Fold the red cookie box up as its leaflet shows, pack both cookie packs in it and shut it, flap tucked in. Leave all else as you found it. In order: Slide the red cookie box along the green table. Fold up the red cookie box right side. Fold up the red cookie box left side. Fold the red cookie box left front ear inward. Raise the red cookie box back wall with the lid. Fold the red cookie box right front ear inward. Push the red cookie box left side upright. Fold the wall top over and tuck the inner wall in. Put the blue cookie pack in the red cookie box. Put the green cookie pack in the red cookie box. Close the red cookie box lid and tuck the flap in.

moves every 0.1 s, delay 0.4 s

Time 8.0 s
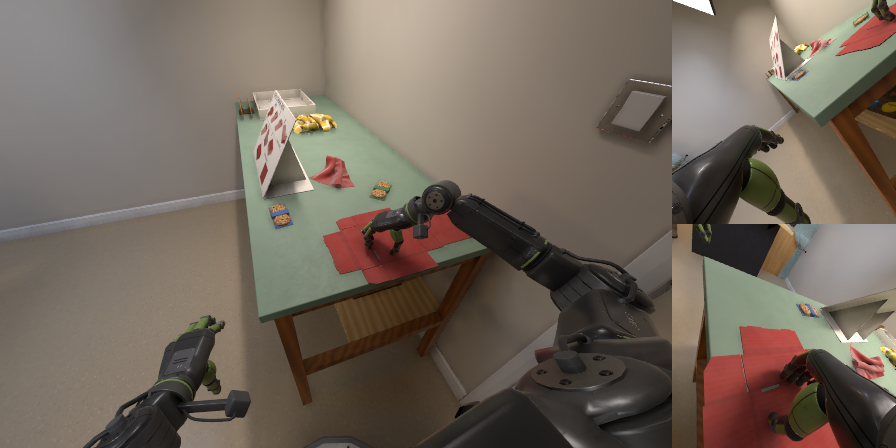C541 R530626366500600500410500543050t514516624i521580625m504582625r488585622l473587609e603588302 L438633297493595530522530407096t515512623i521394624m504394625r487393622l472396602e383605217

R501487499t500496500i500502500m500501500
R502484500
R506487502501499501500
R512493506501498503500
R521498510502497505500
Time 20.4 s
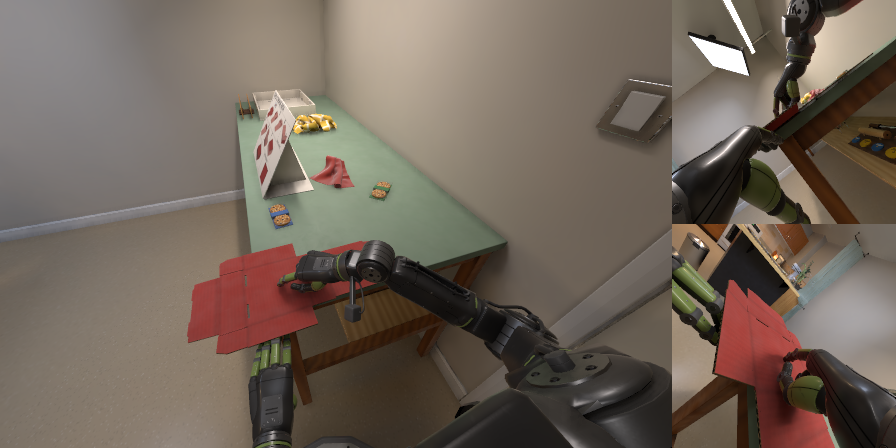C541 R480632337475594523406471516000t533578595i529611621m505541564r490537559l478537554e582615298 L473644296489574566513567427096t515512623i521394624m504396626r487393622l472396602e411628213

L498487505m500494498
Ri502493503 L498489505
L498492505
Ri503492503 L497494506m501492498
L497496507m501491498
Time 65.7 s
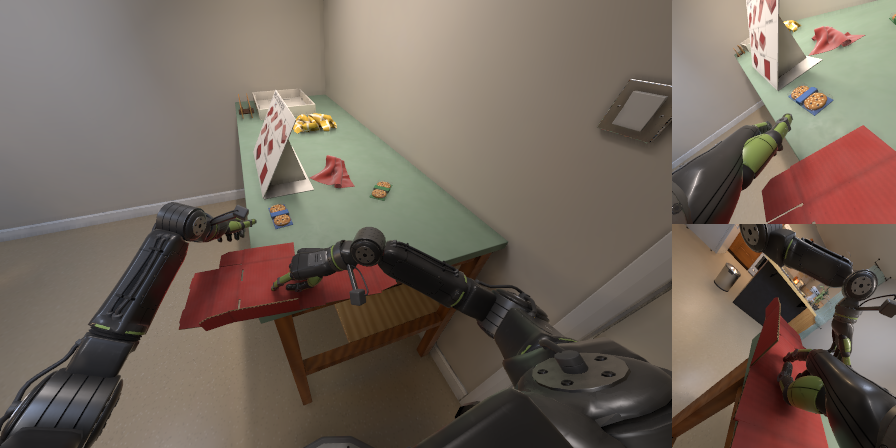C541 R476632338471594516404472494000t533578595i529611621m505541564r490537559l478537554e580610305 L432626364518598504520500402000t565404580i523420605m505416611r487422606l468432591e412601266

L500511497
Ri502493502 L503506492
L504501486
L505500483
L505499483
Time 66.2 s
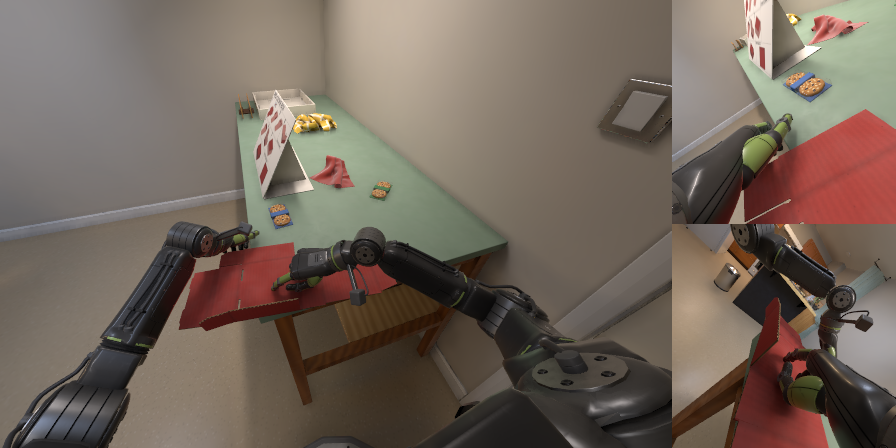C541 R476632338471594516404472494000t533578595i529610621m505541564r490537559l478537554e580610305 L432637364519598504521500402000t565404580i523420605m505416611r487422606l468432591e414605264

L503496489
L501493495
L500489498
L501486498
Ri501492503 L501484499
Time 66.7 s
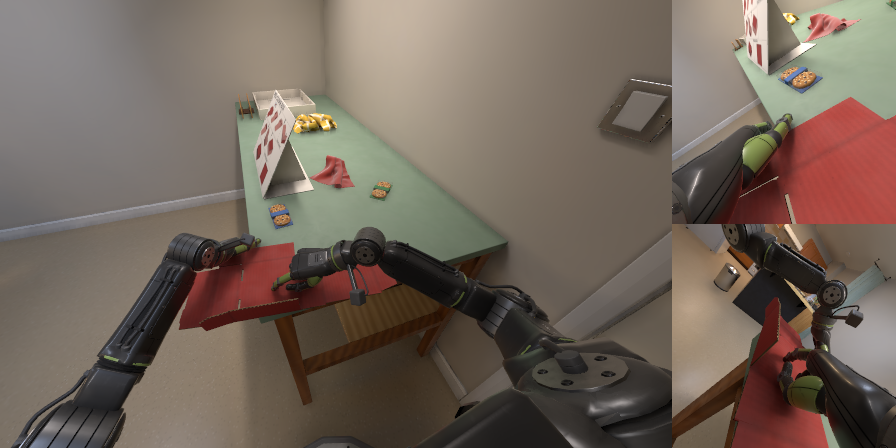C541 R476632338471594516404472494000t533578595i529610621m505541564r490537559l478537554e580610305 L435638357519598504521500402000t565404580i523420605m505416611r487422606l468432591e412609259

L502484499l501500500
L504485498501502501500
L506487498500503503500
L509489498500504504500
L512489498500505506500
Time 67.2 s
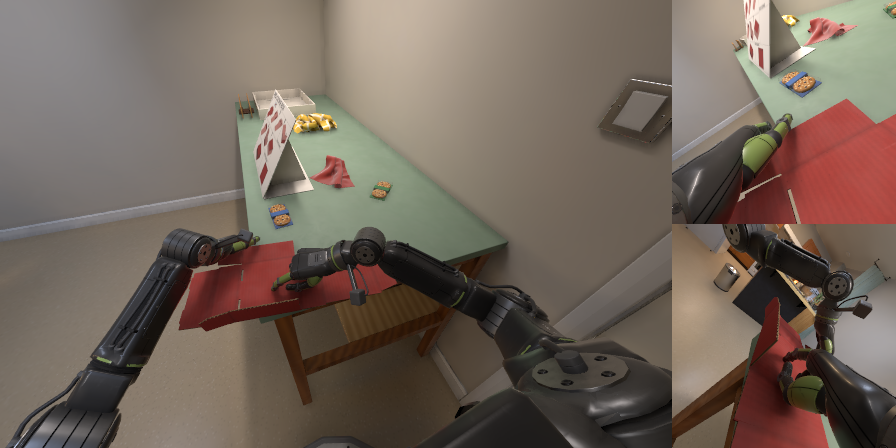C541 R476632338471594516404472494000t533578595i529610621m505541564r490537559l478537554e580610304 L435633356519598504521500402000t565404580i523420605m505416611r487422606l468432591e412608259

Ri500492503 L513490496499506507500
L513490495500507507500
L513489492500507508500i501503499
L513489489500506509500l500500499e498493505
L512490488500506509500
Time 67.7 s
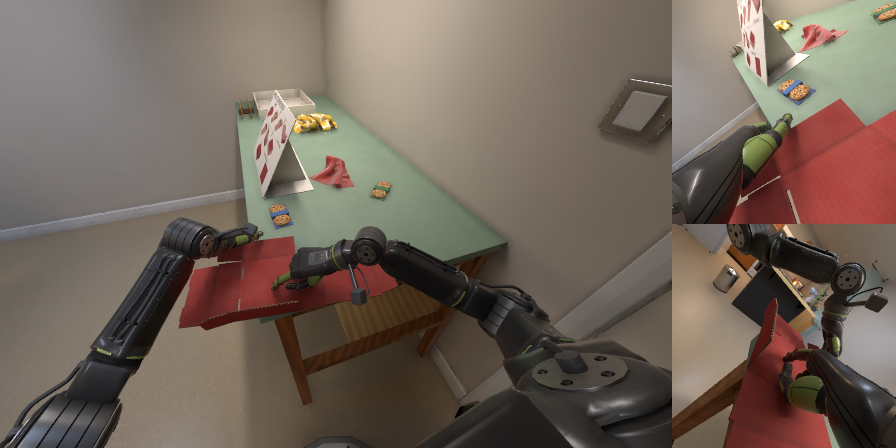C541 R476631338470594516405471494000t533578595i529610621m505541564r490537559l478537554e580610304 L438628355513599502517500401000t565404580i523418605m505416611r487422606l469431591e412606262

L509492489500505507500i500504499
R500508499 L505495493500503504500i500504499l500501500
Ri500493502 L502497496i500504499
Ri499494502
hold
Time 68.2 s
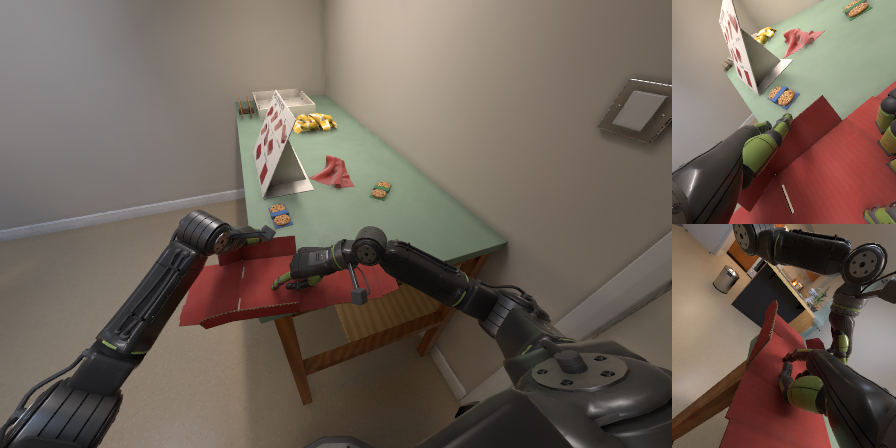C541 R476631338470594516405470494000t533578595i529609622m505541564r490537559l478537554e580609304 L444623351499600500506500400000t565404579i523418605m505416611r486421606l468431591e411603264

hold
L501499494
L503499488
Ri498494502 L504499484i500503498
L504500483
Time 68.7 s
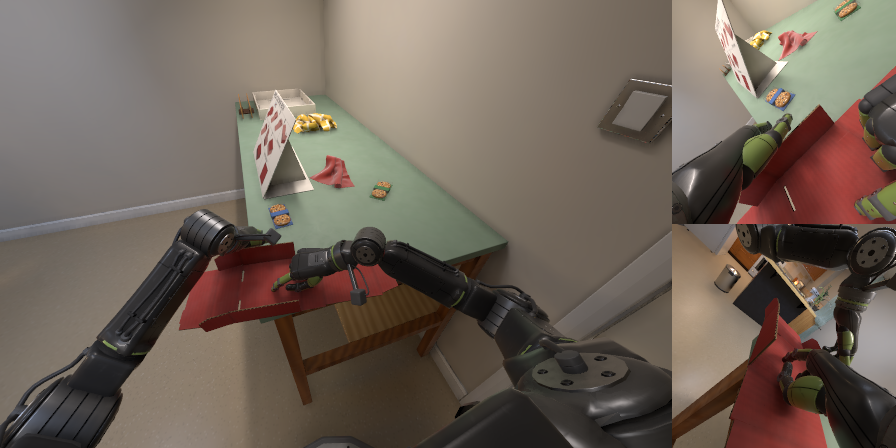C541 R476632338471594516404471494000t533578595i530609622m505541564r490537559l478537554e580610305 L445622350495600500504500400000t565404579i523419605m505416611r487421606l468432591e411602265

L503501485
L502503487i500504499
L501504489
L501505490
L501506490
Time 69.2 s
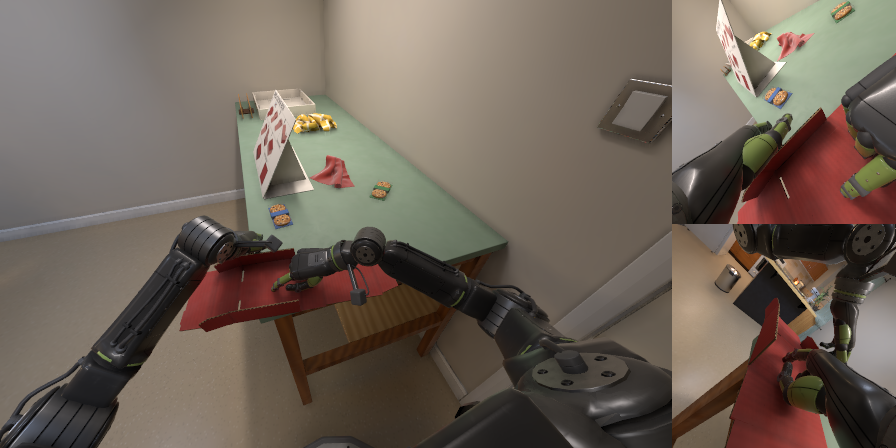C541 R476632338471594516404472494000t533578595i529609621m505541564r490537559l478537554e580610305 L446622345495600500504500400000t565404579i523419605m505416611r487422606l468432591e410604262

L501507491
Ri498494502 L500506493i500503500
L500506494
hold
Li500505500
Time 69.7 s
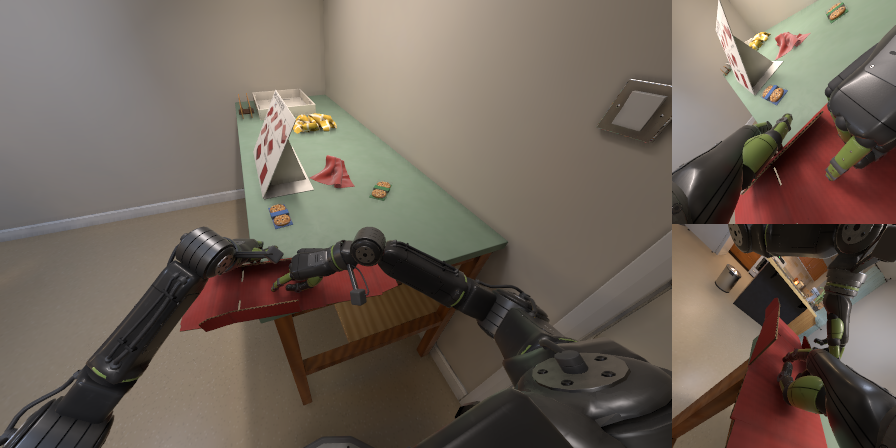C541 R476632338471594516404472494000t533578595i529610621m505541564r490537559l478537554e580610305 L448623340495600500504501400000t565404579i523420604m505416611r487422606l468432591e409607259

hold
Lm500502500
Li500506501
Ri498495502 L500506495
L500507494m500503500
hold
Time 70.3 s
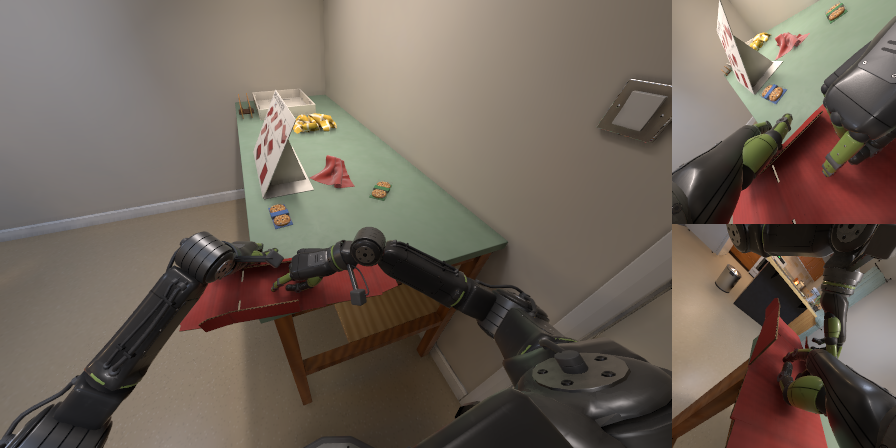C541 R476632338471594516404472493000t533578595i529610621m505541564r490537559l478537554e580610305 L448624339495600501504501400000t565404579i523418604m505415611r487422606l468432591e409608258

hold
Li500507500
hold
Lm501503499
Ri499494502
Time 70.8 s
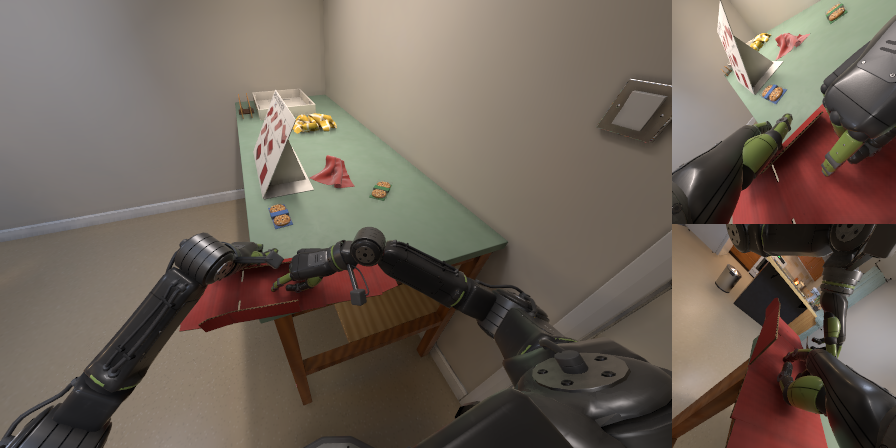C541 R476632338471594516404472493000t533578595i529610621m505541564r490537559l478537554e580610305 L448624339495600502504502400000t565404579i523419605m505415611r487422606l468432591e409608258

L499504496
L498500501i500505499
L497496506m500501500
L495493512m500499501
L494491516m499498501
L493495517i500500499
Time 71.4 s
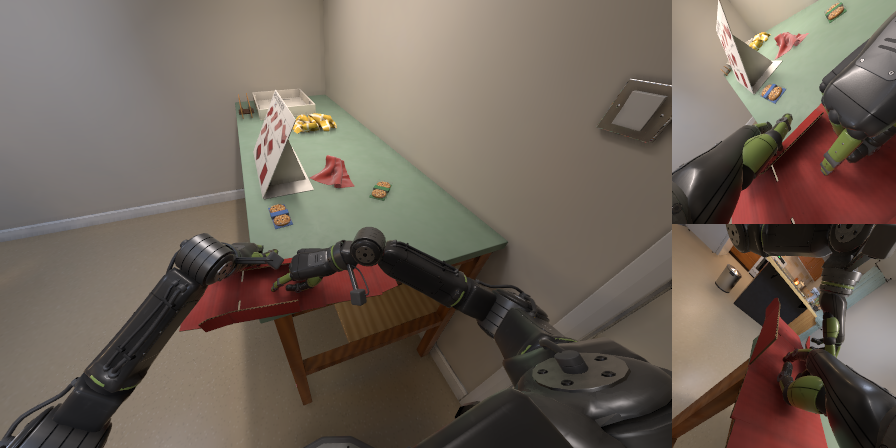C541 R476632338471594516404472493000t533578595i529610621m505541564r490537559l478537554e580610305 L448624338495600501504501400000t565404579i523420605m505417610r487422606l468432591e409608258

L492498516i500499500
L492499515i500498500
Ri498494503 L492498514i500498501
L489497512501503500500i500497501
L485494511501506499500
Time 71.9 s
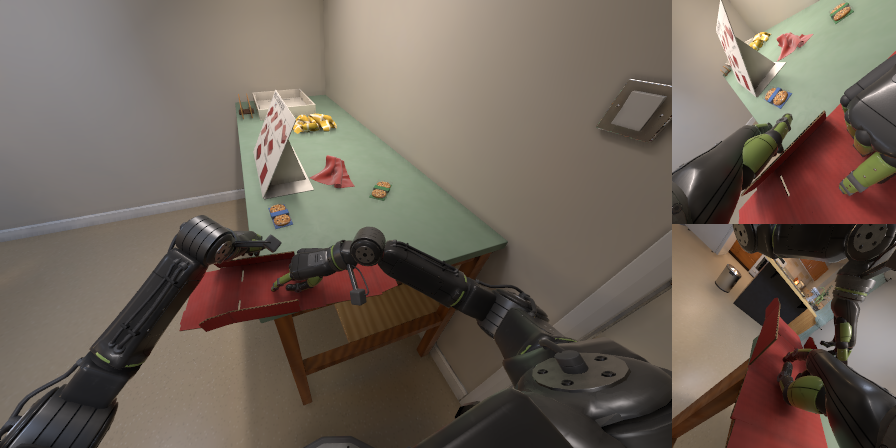C541 R476632338471594516404472494000t533578595i529610621m505541564r490537559l478537554e580610305 L446621345495600500504500400000t565404579i523424604m505417611r487422606l468432591e410604263

L480491510500508497500i500498500
Ri499493502 L479490508500510497500
L482490506500509497500
L487492503500507498500
Ri499495501 L493494501
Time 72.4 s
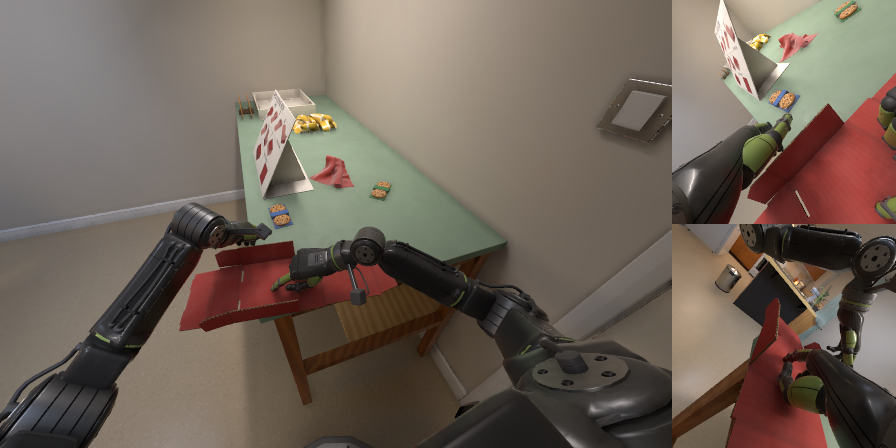C541 R476632338471594516404472493000t533578595i529610622m505541564r490537559l478537554e579610305 L441620353495600500500500400000t565404579i523421605m504416611r487422606l468432591e410600266

hold
hold
hold
hold
Ri499494503
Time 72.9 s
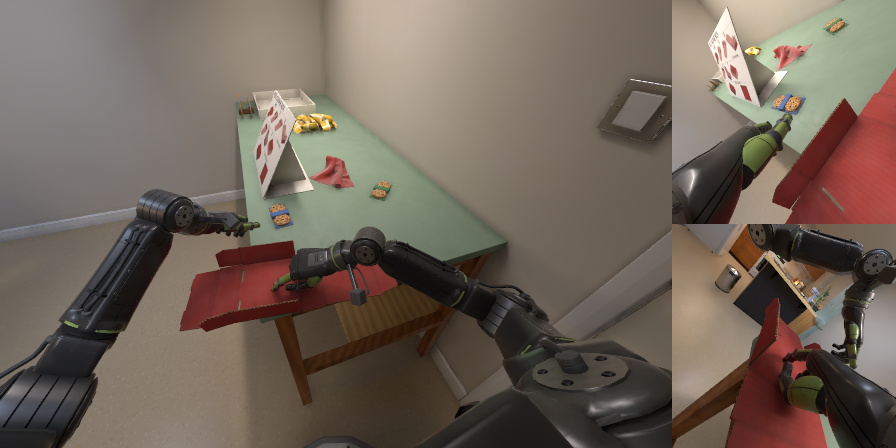C541 R476632338471594516404472493000t533578595i529609622m505541564r490537559l478537554e580610305 L432616357500600500485500401000t565404579i523420605m504416611r487422606l468432591e406596266

Li500497502m500499500
Lt498498499i501483508m500490505r500496502l500499501
Lt495495497i502463508m500468509r499480508l499491505
Ri499494502 Lt494494497i503450496m500447501r498459508l496472508
Lt496495496i502460489m500448490r496445493l493455499
Lt495496497i501477487m500466485r497456484l493458489
Lt496497499i500491492m500483487r498477486l496476488
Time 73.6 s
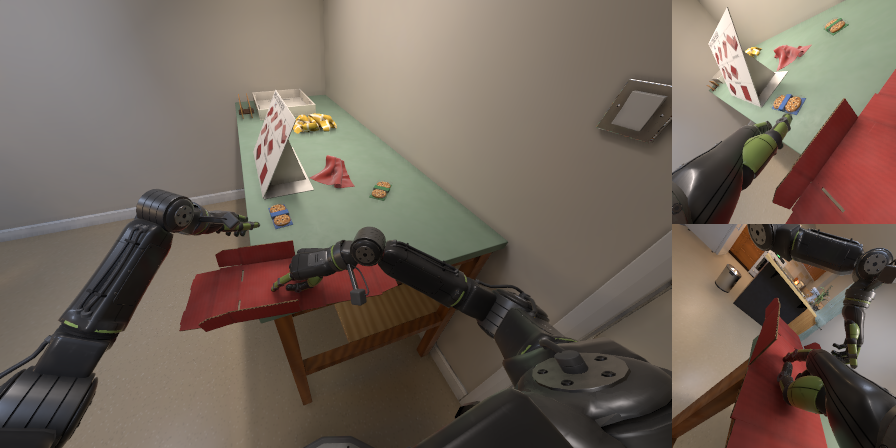C541 R476632338471594516404472494000t533578595i529610622m505541564r490537559l478537554e580610305 L432616357500600500485500401000t564403579i524409611m504410615r487419607l468431592e406596266

Lt497499501i500498498m500494495
Lt499505507i501507506m500518512r501508507l500500501
Lt495512513i502514512m500576519r503549522l502520514
Lt487518516i502525518m501607483r506594500l511565511
Ri499494501 Lt476517513i502519513m501585446r507593454l517580477
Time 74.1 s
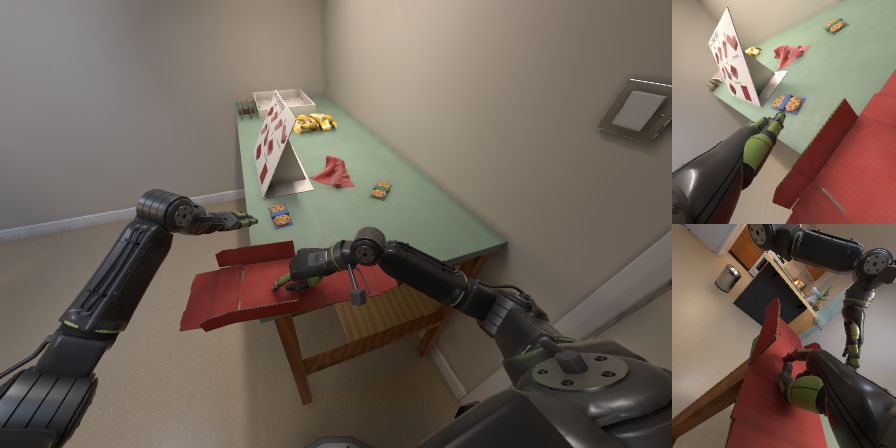C541 R476632338471594516404472494000t533578595i529610622m505541564r490537559l478537554e580610305 L433616357500600500485500401027t556397575i526360600m504349605r482358600l460380588e406596266

Lt477511506m501539445r506556442l513558455
Lt485506501m500506473l509520457
Ri499493502 Lt492506497i500505502m500500493r500500489
Lt503507498m500499495r500499494l501500494
Ri499492503 L498499498500502500500t501502499
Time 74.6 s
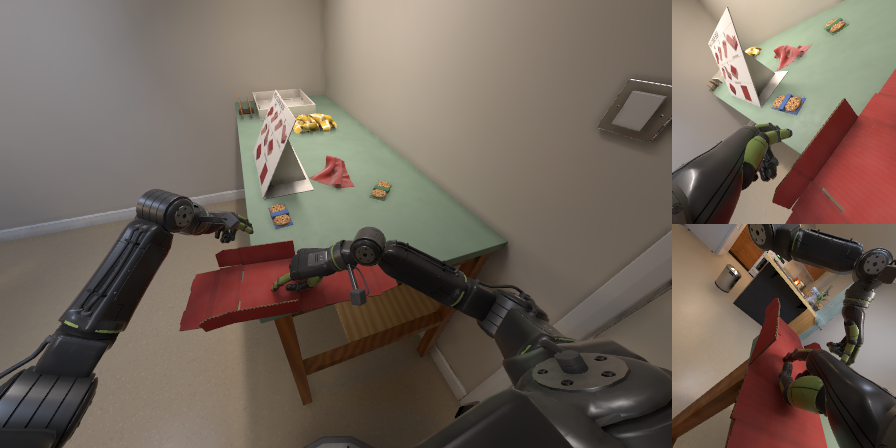C541 R476632338471594516404472494000t533578595i529610621m505541564r490537559l478537554e580610305 L432616357500600500486500401000t548415594i529382618m505455595r488450603l470443599e406596266

L494499498499505500500t501503499r500499496
L488499497497508501500
L481499496495511502500t499502500
L477499495493514502500
L476499493493516502500
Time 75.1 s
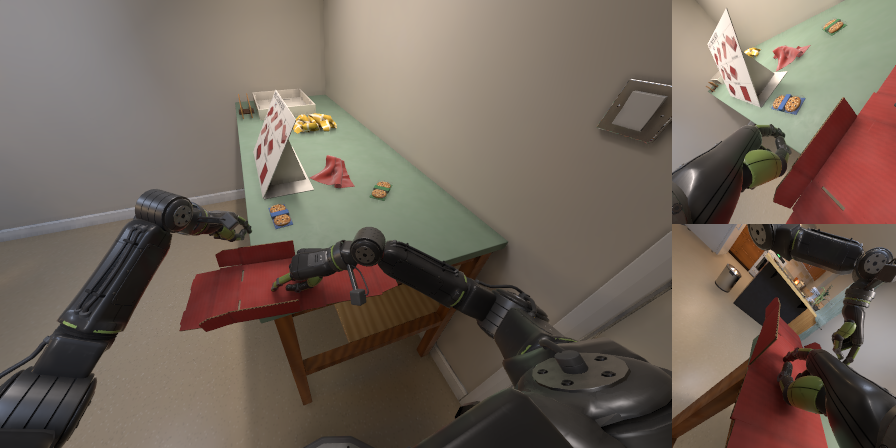C541 R476632338471594516404472494000t533578595i529610621m505541564r490537559l478537554e580610305 L432616356500600500483500401000t533420594i529390621m505460564r491463560l478463555e406596266

Ri498492503 L477498493494516502500
L480498493494515502500
L483500494495514502500
Ri499493503 L487502494496513502500
L489504494497512503500
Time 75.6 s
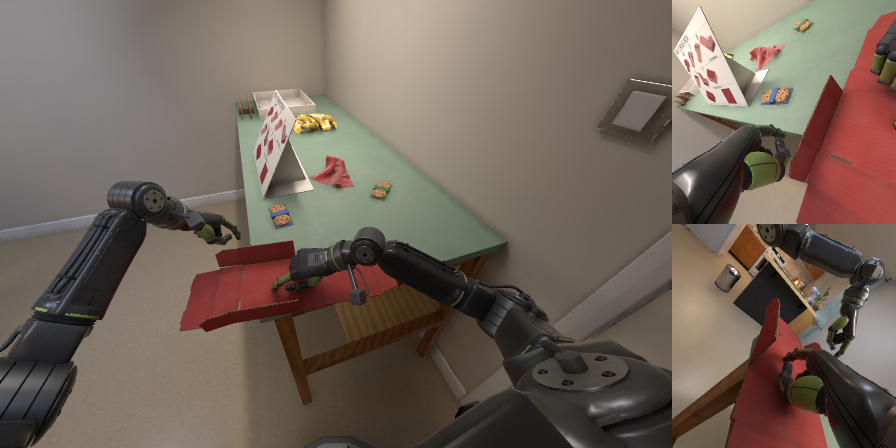C541 R476632338471594516404472494000t533578595i529610621m505541564r490537559l478537554e580610305 L422616354495599490463489408000t532422594i529390621m505460564r491463558l478463555e403590267

L491504496497511503500
L492505496497509502500
L494504497498507501500
L495502494499504501500
L497499490
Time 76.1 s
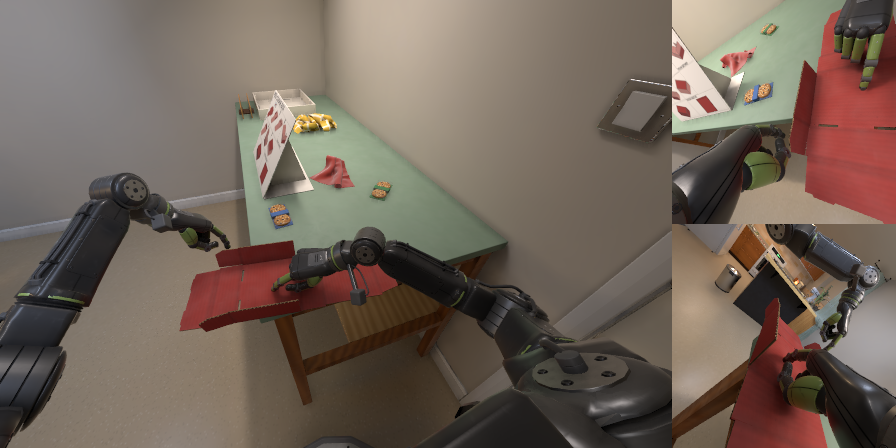C541 R476632338471594516404472494000t533578595i529610622m505541564r490537559l478537554e580610305 L413617350487598484439479423000t532422594i529390621m505460564r491463558l478463555e402584269

Ri499493502 L499497485
L501495482
L504496481
Ri499494502 L506496484
L507497486
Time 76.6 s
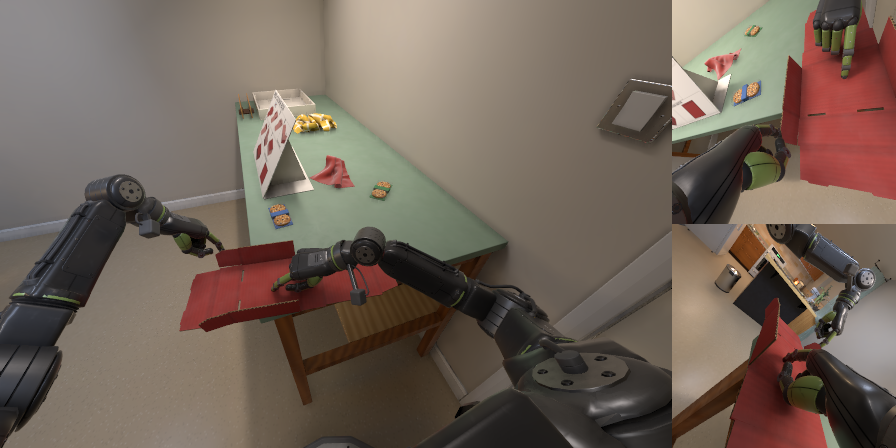C541 R476632338471594516404472494000t533578595i529610622m505541564r490537559l478537554e580610305 L410618347483597482433476430000t532422594i529390621m505460564r491463558l478463555e401583269

L508497487
L509498487
L510498489i501501501
L511498491
L513498494
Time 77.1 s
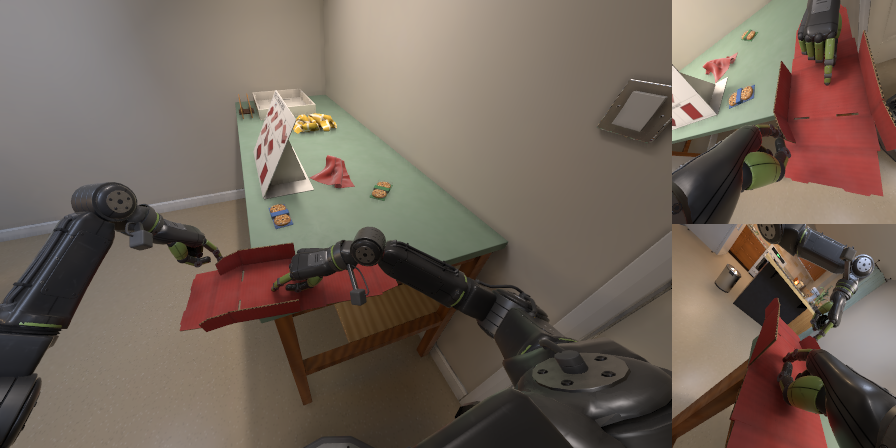C541 R476632338471594516404472494000t533578595i529609621m505541564r490537559l478537554e580610305 L413617338483597483433476429000t532422594i528390621m505460564r491463558l478463555e396588263

L514497497i501500500e501499501
L516497499
Ri499495502 L515497501
L513498501i501498499
L508498500
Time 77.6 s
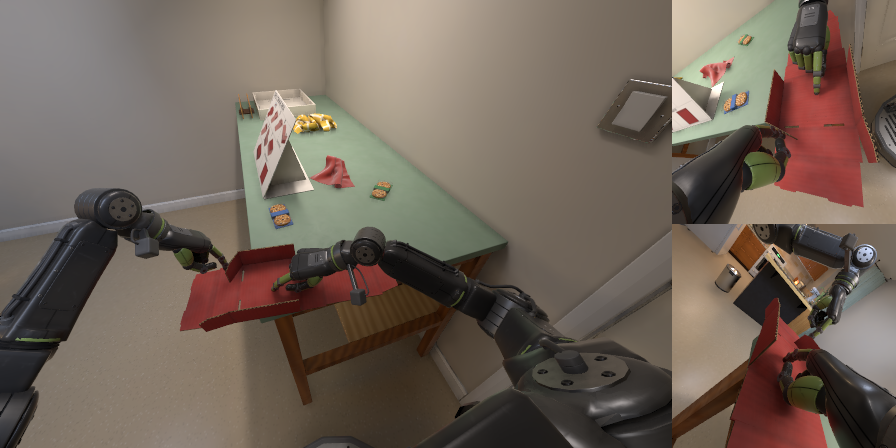C541 R476632338471594516404472494000t533578595i529609621m505541564r490537559l478537554e580610305 L419616334483597482434476429000t532422594i528391622m505460564r491463558l478463555e396591260

L503498500
Li501498499
L500499499
Ri500494502
hold
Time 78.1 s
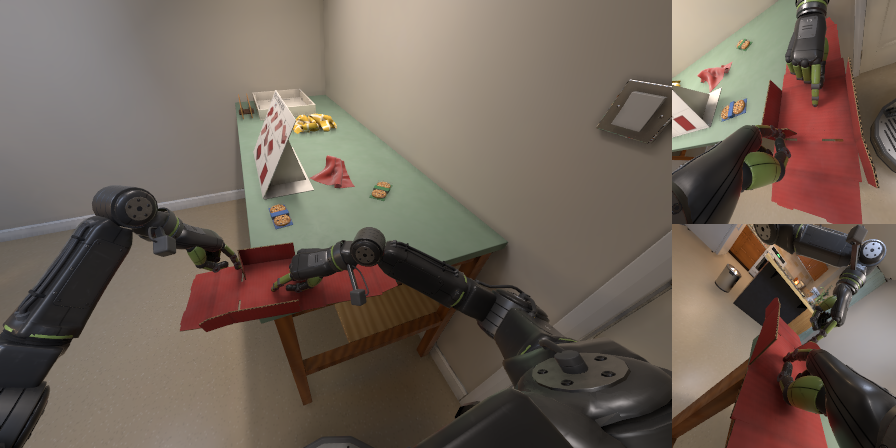C541 R476632338471594516404472494000t533578595i529610621m505541564r490537559l478537554e580610305 L425615334483597482433476429000t532422594i529391622m505460564r491463558l478463555e397591262

hold
L496500500
Ri499494502 L491500500i500500499
L487500499
L484500499
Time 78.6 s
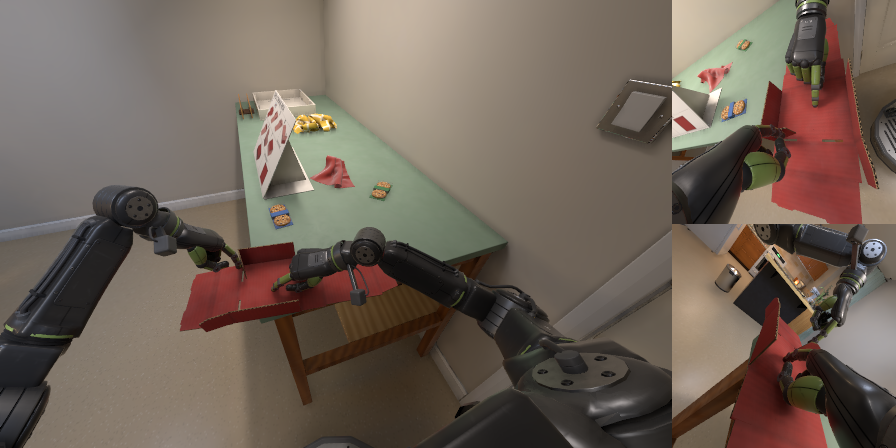C541 R476632338471594516404472494000t533578595i529610621m505541564r490537559l478537554e580610305 L426615334483597482433476429000t532422594i529390621m505460564r491463558l478463555e397591262

L485501500
L489500501i499500501
hold
Ri499494502
L500500499
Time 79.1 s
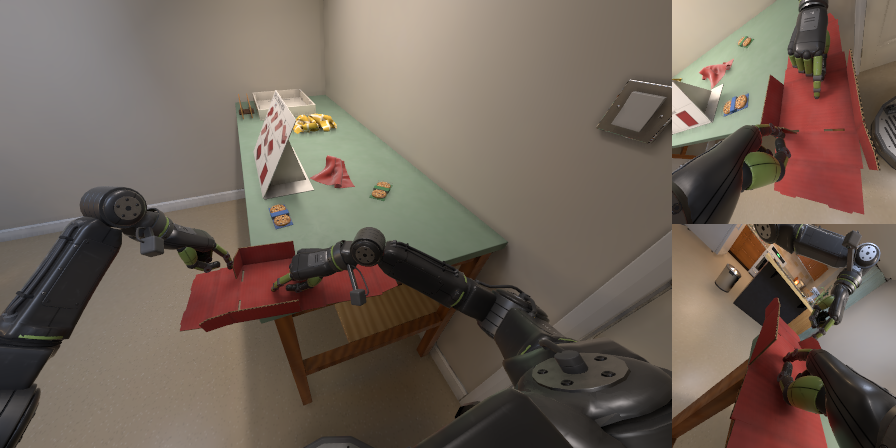C541 R476632338471594516404472494000t533578595i529610621m505541564r490537559l478537554e580610305 L420616335484597482433476429000t532422594i529390620m505460564r491463558l478463555e396591261

hold
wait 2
L505498498
L511498496
L515498497i501500500
L516499499
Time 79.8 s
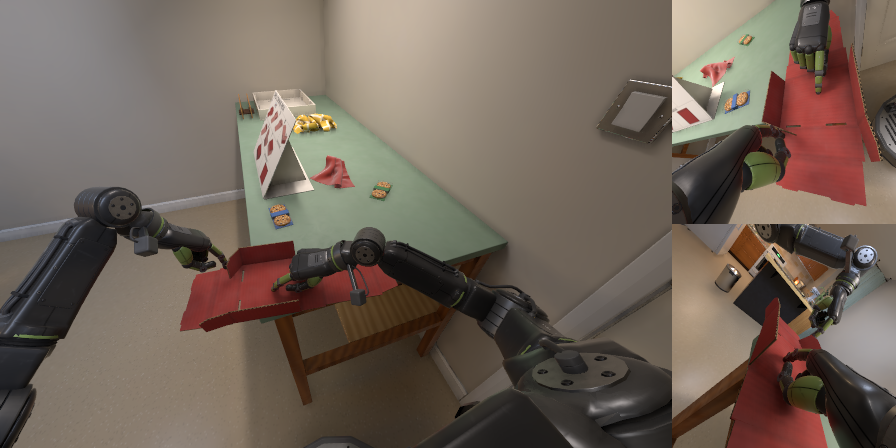C541 R476632338471594516404472494000t533578595i529610621m505541564r490537559l478537554e580610305 L418616335483597482433476429000t532422594i528390621m505460564r491463558l478463555e395590260

L515499501
L512500503
L510500504
L510500504
L509499504i500499499
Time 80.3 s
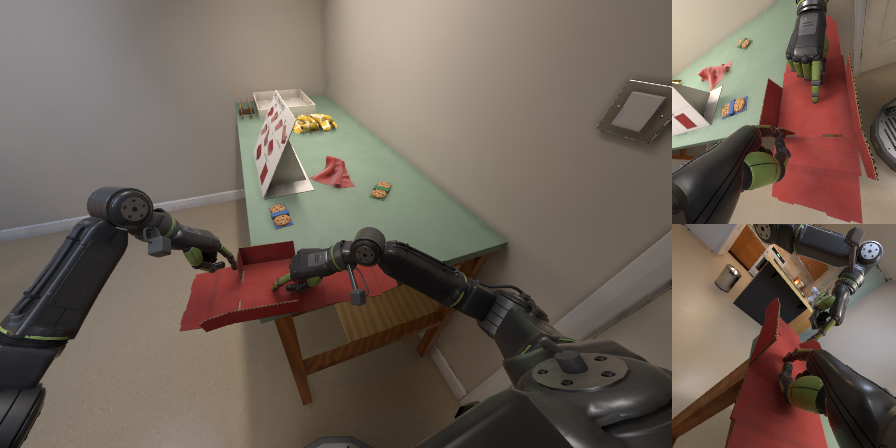C541 R476632338471594516404472494000t533578595i529610621m505541564r490537559l478537554e580610305 L424616334483597482433476430000t532422594i529390622m505460564r491463558l478463555e397591261

L507499505
L506500505
Ri500493503 L504500504
L502500502
hold
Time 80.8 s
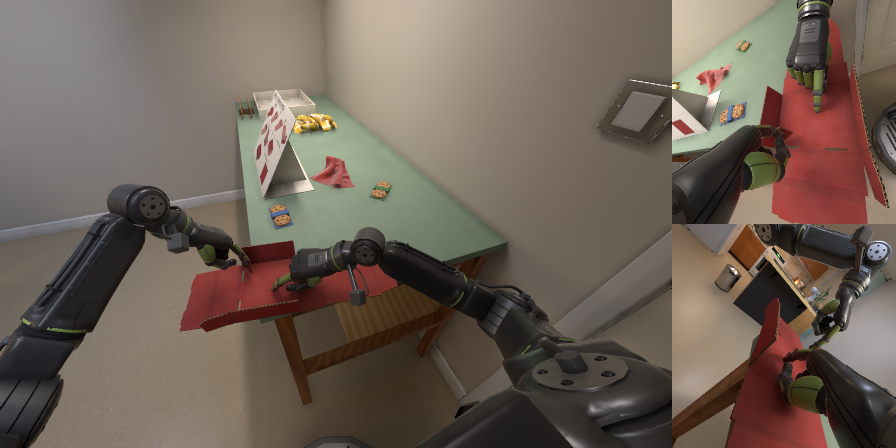C541 R476632338471594516404472494000t533578595i529610621m505541564r490537559l478537554e580610305 L430616337483597482433476429000t532422594i529391622m505460564r491463558l478463555e400591264

L500499499
Ri499494502
hold
hold
L495499496i500500501
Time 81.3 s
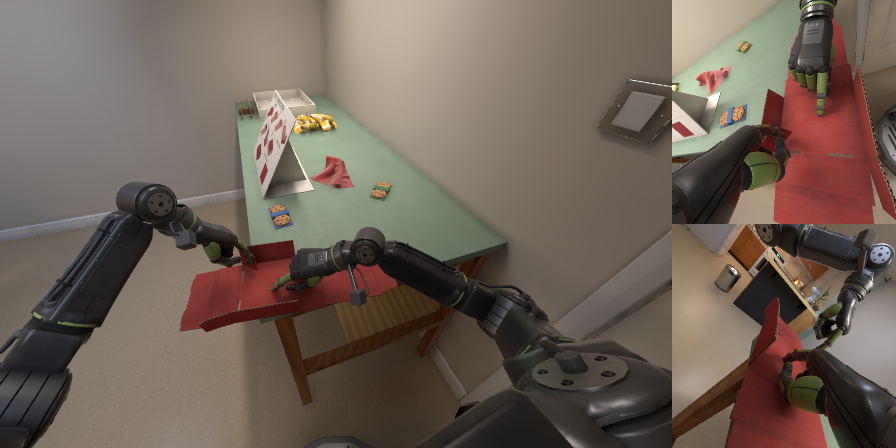C541 R476632338471594516404472494000t533578595i529610622m505541564r490537559l478537554e580610305 L431616339483597482433476430000t532422594i529391621m505460564r491463558l478463555e401591266

L491498493
L486497490i500499500
L483497489
L481498492i500499499
L481499496
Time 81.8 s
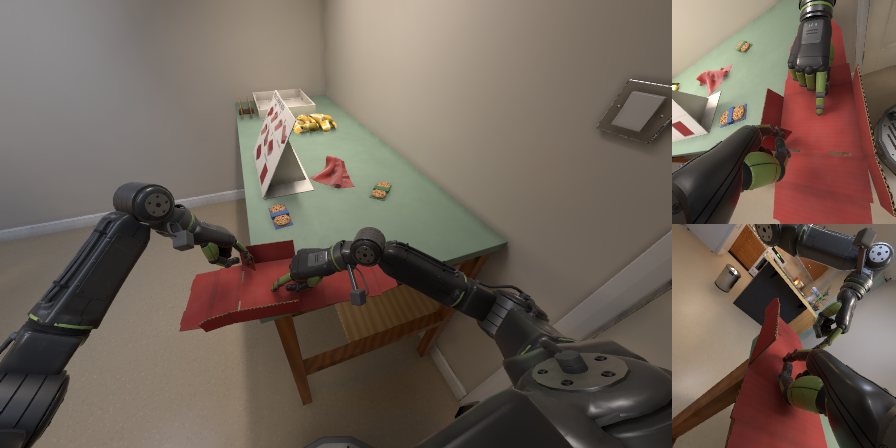C541 R476632338471594516404472494000t533578595i529610621m505541564r490537559l478537554e580610305 L430616338483597482433476429000t532422594i529390621m505460564r491463558l478463555e401591265

L482499498
L483497497
Ri499494501 L486497490
L489497483
L492498481
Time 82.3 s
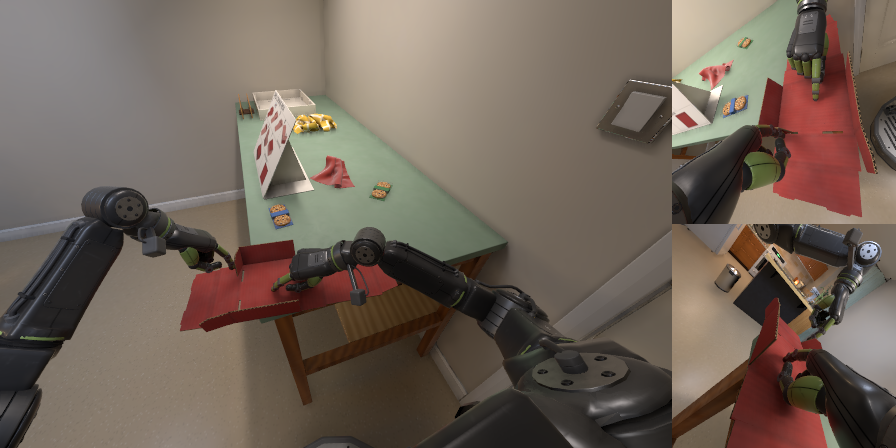C541 R476632338471594516404472494000t533578595i529610622m505541564r490537559l478537554e580610305 L421615334483597482433476430000t532422594i529390621m505460564r491463558l478463555e396591261

Ri499492502 L495498483
Ri500494502 L498499489
hold
hold
Ri500494503 L500499500
